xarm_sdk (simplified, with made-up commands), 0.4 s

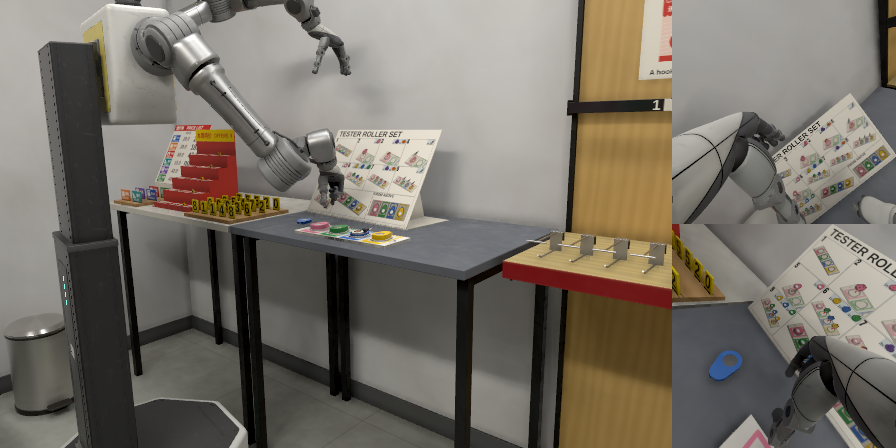R 607 -97 918, -4 3 -100, 84 54 -2, 32, tips 14 18 124, 17 84 125, 7 47 80, -11 43 71. L 674 -41 1347, 0 0 -100, -100 0 0, 104, tips 9 10 133, 25 -112 135, 7 -113 135, -11 -113 131. Base. Camera -373 -1526 1196, 57 80 -19, 81 -58 -3
right.set_servo_cartesian([606.7, -97.1, 917.7, -179.0, -2.6, 122.9])
right.set_gripper_position(260)
right.move_thumb(14.1, 17.5, 123.5)
right.move_index(16.6, 83.6, 124.7)
right.move_middle(6.8, 47.2, 80.3)
right.move_ring(-10.7, 43.3, 71.0)
left.set_servo_cartesian([674.0, -40.6, 1347.5, 179.9, 0.1, -90.0])
left.set_gripper_position(850)
left.move_thumb(8.8, 9.9, 133.1)
left.move_index(24.9, -112.5, 134.8)
left.move_middle(6.5, -112.5, 135.3)
left.move_ring(-11.4, -113.3, 131.3)
base.move(0.0, 0.0, 0.0)

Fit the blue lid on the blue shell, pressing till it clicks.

right.set_servo_cartesian([596.3, -64.1, 914.3, -179.7, -3.4, 153.7])
right.set_gripper_position(265)
right.move_thumb(14.4, 17.5, 123.5)
right.move_index(16.8, 83.2, 124.7)
right.move_middle(6.8, 47.2, 80.4)
right.move_ring(-11.3, 44.0, 70.8)
left.set_servo_cartesian([673.8, -40.3, 1347.7, 180.0, 0.1, -90.0])
